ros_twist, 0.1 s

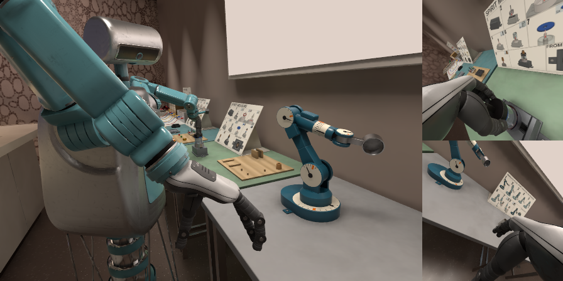R 347 -434 1023, 0 0 -100, 100 0 0, 96, tips 15 -12 123, 21 106 124, 4 106 125. L 239 646 970, 0 0 -100, -3 -100 0, 42, tips 16 -16 124, 21 -73 125, 4 -73 125. Base. Camera 359 -775 1264, -3 97 -23, 100 2 -7

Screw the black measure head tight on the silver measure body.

right_twist: {linear: {x: 0.000, y: 0.000, z: 0.000}, angular: {x: 0.00, y: 0.00, z: 0.00}}
right_gripper: {position: 0.096}
right_thumb: {thumb_x: 0.000, thumb_y: 0.000, thumb_z: 0.000}
right_index: {index_x: 0.000, index_y: 0.000, index_z: 0.000}
right_middle: {middle_x: 0.000, middle_y: 0.000, middle_z: 0.000}
left_twist: {linear: {x: 0.002, y: -0.011, z: -0.004}, angular: {x: -0.04, y: -0.01, z: -1.88}}
left_gripper: {position: 0.027}
left_thumb: {thumb_x: 0.000, thumb_y: 0.000, thumb_z: 0.000}
left_index: {index_x: 0.000, index_y: 0.000, index_z: 0.000}
left_middle: {middle_x: 0.000, middle_y: 0.000, middle_z: 0.000}
cmd_vel: {linear: {x: 0.000, y: 0.000}, angular: {z: 0.00}}
